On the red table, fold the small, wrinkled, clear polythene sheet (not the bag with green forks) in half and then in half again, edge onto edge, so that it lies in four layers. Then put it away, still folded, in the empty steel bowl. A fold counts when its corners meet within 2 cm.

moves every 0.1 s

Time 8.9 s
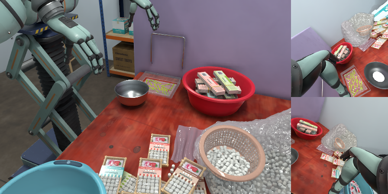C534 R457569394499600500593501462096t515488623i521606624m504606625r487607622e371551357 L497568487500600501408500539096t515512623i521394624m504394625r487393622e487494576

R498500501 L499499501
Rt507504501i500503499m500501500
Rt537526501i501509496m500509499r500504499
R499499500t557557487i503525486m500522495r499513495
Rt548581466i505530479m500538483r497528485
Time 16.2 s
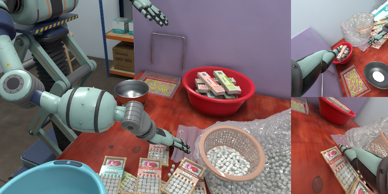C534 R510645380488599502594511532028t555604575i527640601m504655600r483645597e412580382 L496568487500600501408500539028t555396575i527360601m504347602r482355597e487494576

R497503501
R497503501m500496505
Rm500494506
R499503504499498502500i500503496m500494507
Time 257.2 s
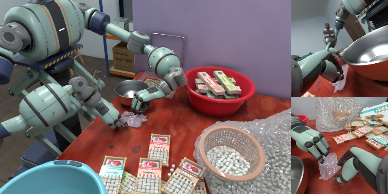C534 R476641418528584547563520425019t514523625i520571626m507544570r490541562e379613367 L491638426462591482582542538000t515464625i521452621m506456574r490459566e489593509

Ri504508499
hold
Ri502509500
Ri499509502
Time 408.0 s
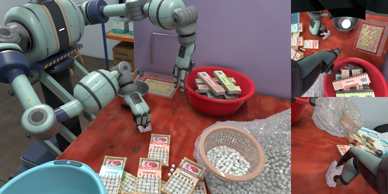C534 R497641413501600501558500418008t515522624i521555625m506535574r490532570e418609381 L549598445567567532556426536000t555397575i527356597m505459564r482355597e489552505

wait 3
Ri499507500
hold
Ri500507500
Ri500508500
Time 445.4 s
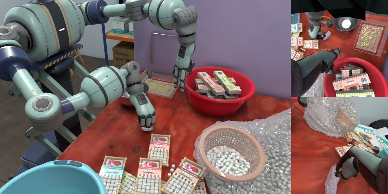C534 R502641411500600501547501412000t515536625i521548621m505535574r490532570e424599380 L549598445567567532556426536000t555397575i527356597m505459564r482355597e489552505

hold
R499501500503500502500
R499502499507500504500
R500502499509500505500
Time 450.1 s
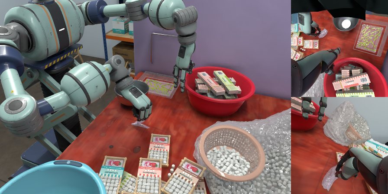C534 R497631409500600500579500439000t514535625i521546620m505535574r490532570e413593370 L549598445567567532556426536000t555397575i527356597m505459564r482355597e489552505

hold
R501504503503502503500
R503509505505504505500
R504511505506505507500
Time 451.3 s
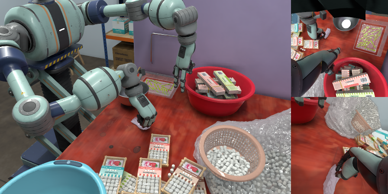C534 R500641412487599511572517433000t514535625i521546620m505535574r490532570e419598375 L549598445567567532556426536000t555397575i527356597m505459564r482355597e489552505

R499503501
hold
R499501500
R499501500
R499502500
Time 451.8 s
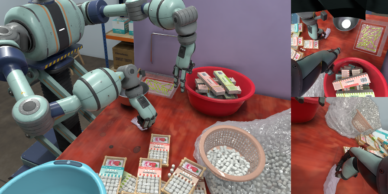C534 R500642412487599511572517433000t514535625i521546620m505535574r490532570e419597375 L549598445567567532556426536000t555397575i527356597m505459564r482355597e489552505

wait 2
R499501501t501502499
R499499501
R499498500
R499497500
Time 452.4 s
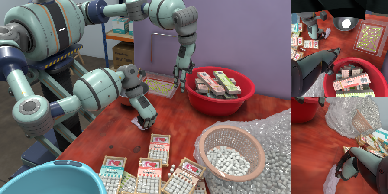C534 R500642412487599511572517433000t514535625i521546620m505535574r490532570e419597375 L549598445567567532556426536000t555397575i527356597m505459564r482355597e489552505

hold
hold
hold
Rt501493500
hold
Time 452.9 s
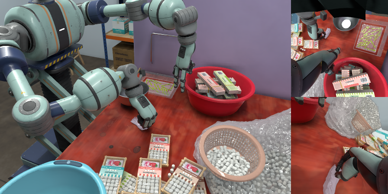C534 R500641412487599511572517433000t515532625i521545620m505535574r490532570e419597375 L549598445567567532556426536000t555397575i527356597m505459564r482355597e489552505

hold
hold
hold
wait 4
R499497501
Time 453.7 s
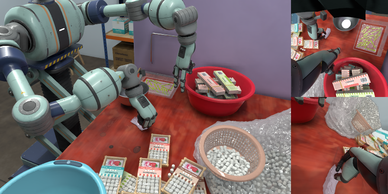C534 R500641412487599511572517433000t515528625i521545620m505535574r490532570e419597375 L549598445567567532556426536000t555397575i527356597m505459564r482355597e489552505

R499495501
R499494501
R498494501
R499499500
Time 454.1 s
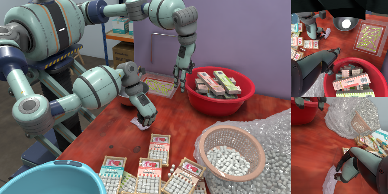C534 R500639412487599511572517433000t515528625i521545620m505535574r490532570e419596375 L549598445567567532556426536000t555397575i527356597m505459564r482355597e489552505

hold
hold
hold
hold
R498490501
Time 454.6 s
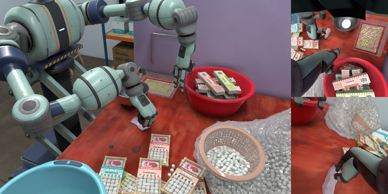C534 R500640412487599511572517433000t515528625i521545620m505535574r490532570e419597375 L549598445567567532556426536000t555397575i527356597m505459564r482355597e489552505

R498483501
R498486501
hold
hold
hold
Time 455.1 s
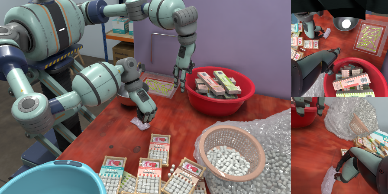C534 R500635412487599511572517433000t515528625i521545620m505535574r490532570e420595374 L549598445567567532556426536000t555397575i527356597m505459564r482355597e489552505

R499496500500498499500
R499493499499496499500
R499493498498493498500
R499496497498489497500
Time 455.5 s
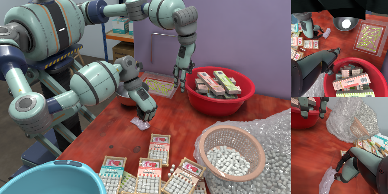C534 R500633411489599509578514439000t515528625i521545620m505535574r490532570e419594373 L549598445567567532556426536000t555397575i527356597m505459564r482355597e489552505

R499497496498487496500
R498497496498487496500
R498497496498487496500
R498497496499487496500
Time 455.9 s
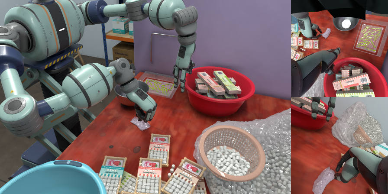C534 R500633409493600504589508455000t515528625i521545620m505535574r490532570e413593370 L549598445567567532556426536000t555397575i527356597m505459564r482355597e489552505

R498497496499487496500
R498497496498487496500
R498497496498487496500
R498497496498488496500e492497495
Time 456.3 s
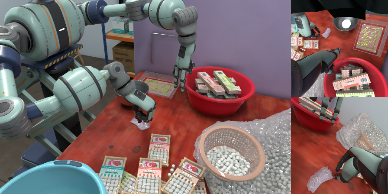C534 R500632407498600501596502471000t515528625i521545620m505535574r490532570e408593366 L549598445567567532556426536000t555397575i527356597m505459564r482355597e489552505

R498498498499492497500
R499499500
hold
hold
Rt500508500i500511505
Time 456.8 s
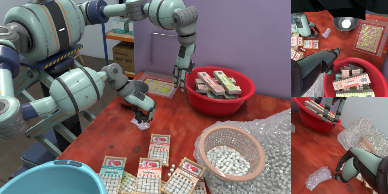C534 R500632407500600500598500478000t515528625i521545620m505535574r490532570e405592365 L549598445567567532556426536000t555397575i527356597m505459564r482355597e489552505

Ri500510503
Rt500507500i500509502
Ri500509501
Ri500511502
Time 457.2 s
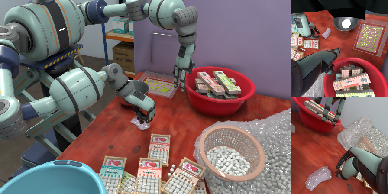C534 R500632407500600500598500478000t515536625i521558624m505535574r490532570e405592365 L549598445567567532556426536000t555397575i527356597m505459564r482355597e489552505

Ri500511502
Ri500511501
Ri500507500
hold
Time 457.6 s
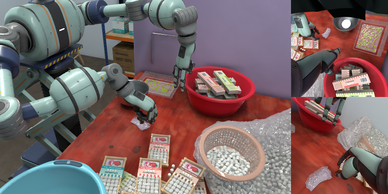C534 R500632407500600500598500478001t515537625i521572625m505535574r490532570e405592365 L549598445567567532556426536000t555397575i527356597m505459564r482355597e489552505

hold
hold
R501501507500495500500
R503503514500489500500
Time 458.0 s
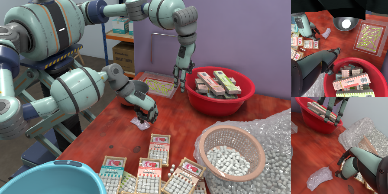C534 R500632408500600500599500483002t515537625i521572625m505535574r490532570e406592365 L549598445567567532556426536000t555397575i527356597m505459564r482355597e489552505

R504505515500488501500
R503506512500490500500
R502507508500494500500
R500508505
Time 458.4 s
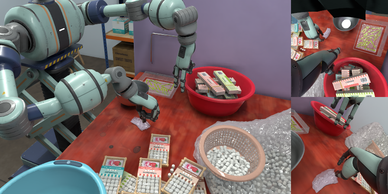C534 R502635413500600500600500495002t515537625i521572625m505535574r490532570e408593367 L549598445567567532556426536000t555397575i527356597m505459564r482355597e489552505

R499509503
R499508502
R500504501
R499501501
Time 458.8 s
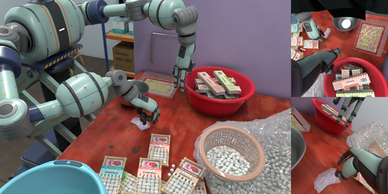C534 R502638413500600500600500495002t515537625i521572625m505535574r490532570e408595367 L549598445567567532556426536000t555397575i527356597m505459564r482355597e489552505

hold
hold
R499501500499500497500
R499504500499500495500
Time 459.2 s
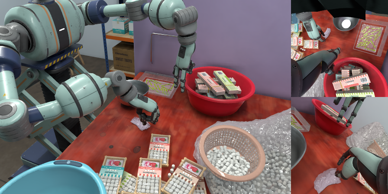C534 R502639413502600499600498495002t515537625i521573625m505535574r490532570e407595367 L549598445567567532556426536000t555397575i527356597m505459564r482355597e489552505

R498505501500500495500
R498504501500500496500
R498503500
R499503501
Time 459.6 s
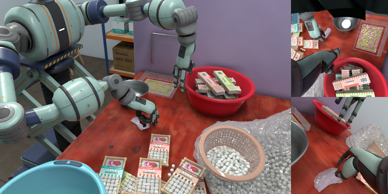C534 R502641413507600499600493495002t515537625i521573625m505535574r490532570e405597367 L549598445567567532556426536000t555397575i527356597m505459564r482355597e489552505

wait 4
R499500500
hold
hold
hold
Ri501493501
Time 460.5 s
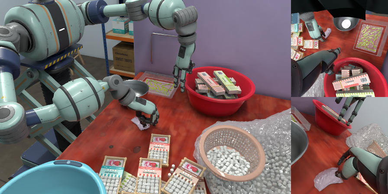C534 R502641413507600499600493495002t515537625i521573625m505535574r490532570e405598367 L549598445567567532556426536000t555397575i527356597m505459564r482355597e489552505

hold
Ri500492501
Ri499492499
hold
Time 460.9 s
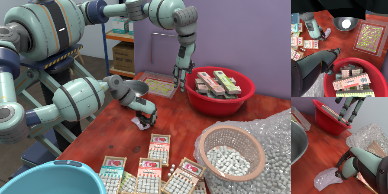C534 R502641413507600499600493495000t515537625i521563626m505535574r490532570e405598367 L549598445567567532556426536000t555397575i527356597m505459564r482355597e489552505

hold
hold
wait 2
Ri500490498
hold
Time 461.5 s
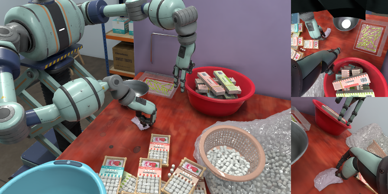C534 R502641413507600499600493495000t515537625i521554624m505535574r490532570e405598367 L549598445567567532556426536000t555397575i527356597m505459564r482355597e489552505

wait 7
Rt500504499i500496497
hold
hold
R499500501i499497498
hold
hold
hold
hold
hold
R499499500
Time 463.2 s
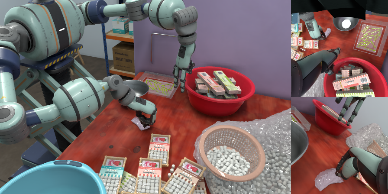C534 R502641413507600499600493495000t515538624i520549621m505535574r490532570e405598367 L549598445567567532556426536000t555397575i527356597m505459564r482355597e489552505

R499497500
R499496500
R499495501
R499494501
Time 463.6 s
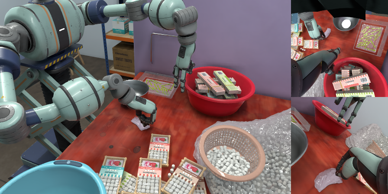C534 R502640413507600499600493495000t515538624i520549621m505535574r490532570e405597367 L549598445567567532556426536000t555397575i527356597m505459564r482355597e489552505

R499493501
R499501500
hold
hold
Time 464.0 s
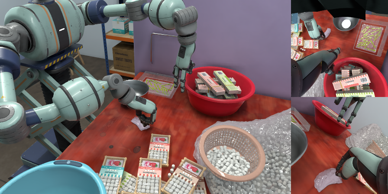C534 R502640413507600499600493495000t515538624i520549621m505535574r490532570e405597367 L549598445567567532556426536000t555397575i527356597m505459564r482355597e489552505

hold
hold
R498491502
R498484502
R498487502
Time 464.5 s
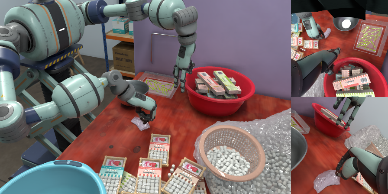C534 R502636414507600499600493495000t515538624i520549621m505535574r490532570e405596366 L549598445567567532556426536000t555397575i527356597m505459564r482355597e489552505

R499495501
hold
hold
Rt501490500i501511504m500500507
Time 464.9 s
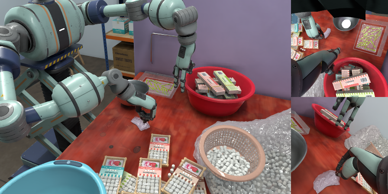C534 R502636414507600499600493495000t515538624i520549622m505535575r490532570e405596366 L549598445567567532556426536000t555397575i527356597m505459564r482355597e489552505

Rt501480500i500510502m500503510
Rt501479500i500510502m500504510
Rt500484500i500510501m500505510
Ri500512502m500506510
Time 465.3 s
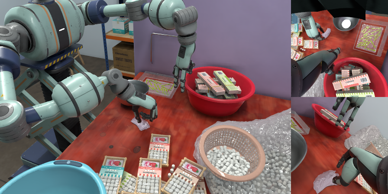C534 R502636414507600499600493495018t516517624i520562624m505538587r490532570e405596366 L549598445567567532556426536000t555397575i527356597m505459564r482355597e489552505

Ri500512501m500506510
Ri500512501m500507510
Ri501512500m500508509
Ri501509500m499509509
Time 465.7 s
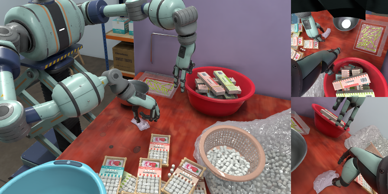C534 R502636414507600499600493495036t515513624i521580626m505549602r490532570e405596366 L549598445567567532556426536000t555397575i527356597m505459564r482355597e489552505

Rm500510509
Rm500511508
Rm500512507
R498499501500499500500m499512507
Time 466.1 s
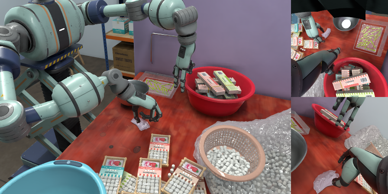C534 R502636414507600499600493495044t515513624i521582626m505563613r490532570e405596366 L549598445567567532556426536000t555397575i527356597m505459564r482355597e489552505

R496496502500492501500m499512506
R494493504500485502500m499509505
R493492505500482502500m500507504
R493493505500481502500m500505504
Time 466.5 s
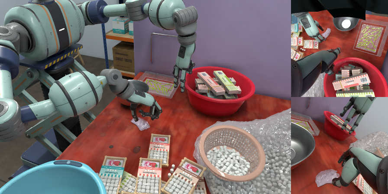C534 R500634415504600500599496513050t515514624i521583626m504574619r490532570e404593365 L549598445567567532556426536000t555397575i527356597m505459564r482355597e489552505

R494494505500481502500m500504503
R494496505500481502500m500504503
R494497504499482501500m500504503
R494497504499482501500m500504503
